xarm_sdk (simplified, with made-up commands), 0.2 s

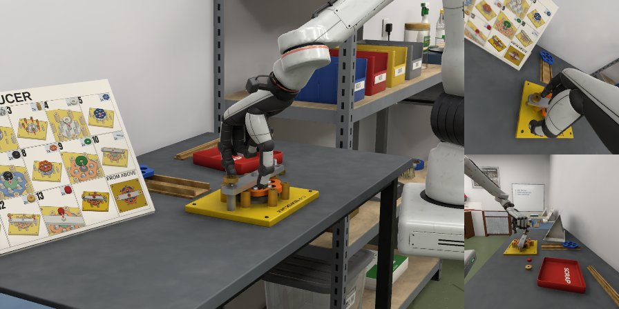R 488 229 93, 0 0 -100, 81 -59 0, 46, tips 21 20 176, 21 113 177, 9 61 106, -14 57 93, -30 55 84. Base. Camera 159 1693 501, 23 -94 -24, -97 -24 0
arm.set_servo_cartesian([488.2, 228.8, 93.4, -179.9, 0.1, 54.1])
arm.set_gripper_position(289)
arm.move_thumb(21.4, 19.6, 176.1)
arm.move_index(21.4, 112.9, 177.4)
arm.move_middle(9.2, 61.4, 105.7)
arm.move_ring(-14.0, 57.1, 93.3)
arm.move_little(-29.9, 55.5, 84.5)
base.move(0.0, 0.0, 0.0)

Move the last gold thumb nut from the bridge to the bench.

arm.set_servo_cartesian([492.4, 228.9, 93.8, -180.0, 0.1, 54.1])
arm.set_gripper_position(196)
arm.move_thumb(22.4, 29.4, 160.2)
arm.move_index(22.8, 101.2, 157.5)
arm.move_middle(9.2, 61.4, 105.8)
arm.move_ring(-14.1, 57.3, 93.4)
arm.move_little(-29.5, 55.4, 84.4)
base.move(-0.1, 0.1, 0.0)
